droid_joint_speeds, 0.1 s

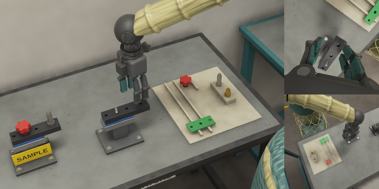R joints 133 -9 57 88 -39 -62 139, 622 299 1011, 0 1 -100, -93 -37 0, 59. Torso joints 558. Camera -453 502 1996, 72 -15 -68, -25 -97 -5

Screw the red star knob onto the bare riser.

[-0.14, 0.24, 0.01, 0.08, -0.23, -0.04, -0.72, 0.47, -0.003]
